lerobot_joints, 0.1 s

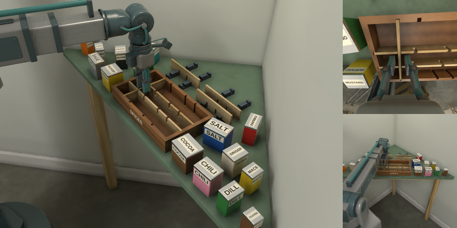R joints -31 89 47 98 0 -88 -13, 569 313 59, 1 0 -100, 69 -72 1, 24. Torso joints 630. Camera 782 -543 711, -11 74 -66, 99 14 0
{"j1.pos": -31.2, "j2.pos": 88.7, "j3.pos": 47.4, "j4.pos": 98.0, "j5.pos": -0.3, "j6.pos": -88.5, "j7.pos": -12.7, "grip.pos": 25, "t1.pos": 630.0}

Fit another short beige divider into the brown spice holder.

{"j1.pos": -31.4, "j2.pos": 91.2, "j3.pos": 51.1, "j4.pos": 101.4, "j5.pos": -0.3, "j6.pos": -91.0, "j7.pos": -10.0, "grip.pos": 25, "t1.pos": 630.0}
